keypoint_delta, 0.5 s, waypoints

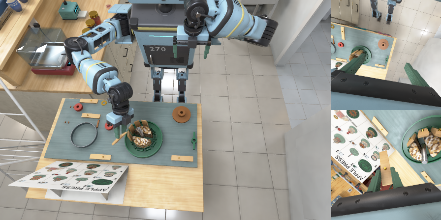R -233 773 280, -17 85 -50, 55 50 67, 27. L 78 572 545, 0 100 0, 100 0 -8, 110. Base. Camera 1051, -4 89 45, 100 4 0

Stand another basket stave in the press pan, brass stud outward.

R590488486477526563463493504 L500500500 B500500500
